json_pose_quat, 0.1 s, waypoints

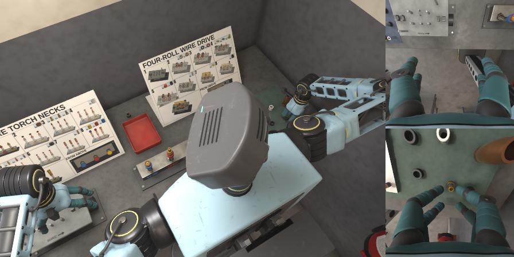R 285 -503 37, 0 0 -100, 18 -98 0, 21, tips 19 -18 131, 19 19 131, -19 19 131, -19 -19 131. L 244 373 333, 0 0 -100, 0 -100 0, 112, tips 19 66 131, 19 -66 131, -19 -66 131, -19 66 131. Base. Camera -88 165 1079, 45 -23 -86, -49 -87 -2
{"right": {"position": [0.285, -0.503, 0.037], "rotation": [0.001, -0.996, -0.092, -0.001], "gripper": 0.021, "thumb": [0.019, -0.018, 0.131], "index": [0.019, 0.019, 0.131], "middle": [-0.019, 0.019, 0.131], "ring": [-0.019, -0.019, 0.131]}, "left": {"position": [0.244, 0.373, 0.333], "rotation": [0.000, 1.000, 0.000, -0.001], "gripper": 0.112, "thumb": [0.019, 0.066, 0.131], "index": [0.019, -0.066, 0.131], "middle": [-0.019, -0.066, 0.131], "ring": [-0.019, 0.066, 0.131]}, "base": [0.000, 0.000, 0.000]}

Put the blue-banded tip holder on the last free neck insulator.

{"right": {"position": [0.286, -0.503, 0.029], "rotation": [0.000, -0.996, -0.092, 0.000], "thumb": [0.019, -0.019, 0.131], "middle": [-0.019, 0.020, 0.131]}}
